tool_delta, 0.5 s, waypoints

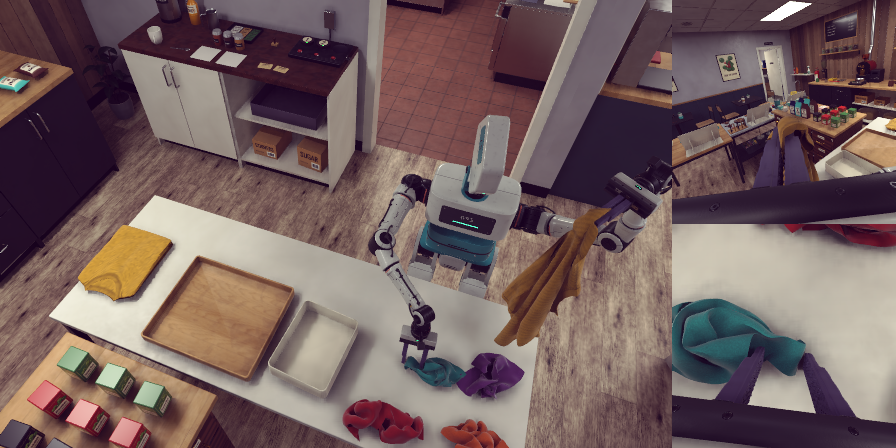R 284 1705 729, -6 97 -23, -96 1 29, 58. L 677 939 784, -83 14 -54, -55 0 84, 4. Base. Camera 1721, 0 77 64, 100 1 0

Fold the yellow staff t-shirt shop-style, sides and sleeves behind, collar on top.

R499500504499499500486 L500500501500500500496 B500500500
